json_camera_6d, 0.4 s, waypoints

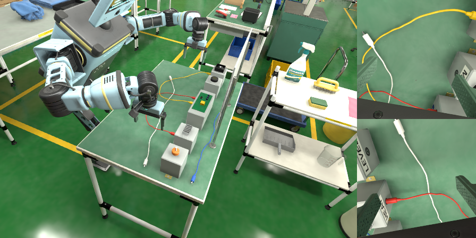R -122 17 906, -7 66 75, -94 -28 16, 110. L 94 -374 1349, -14 78 61, 93 32 -20, 110. Base. Camera 816, 10 -72 -69
{"right": {"position": [-0.122, 0.017, 0.906], "rotation": [-0.320, 0.698, -0.640, -0.945, -0.283, 0.164], "gripper": 0.110}, "left": {"position": [0.094, -0.374, 1.349], "rotation": [0.353, -0.539, 0.765, 0.926, 0.319, -0.202], "gripper": 0.110}, "base": [0.000, 0.000, 0.000]}

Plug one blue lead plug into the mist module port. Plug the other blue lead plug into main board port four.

{"right": {"position": [-0.124, 0.019, 0.900], "rotation": [-0.341, 0.697, -0.631, -0.937, -0.303, 0.172], "gripper": 0.110}, "left": {"position": [0.092, -0.374, 1.347], "rotation": [0.327, -0.546, 0.771, 0.935, 0.305, -0.181], "gripper": 0.110}, "base": [0.000, 0.000, 0.000]}
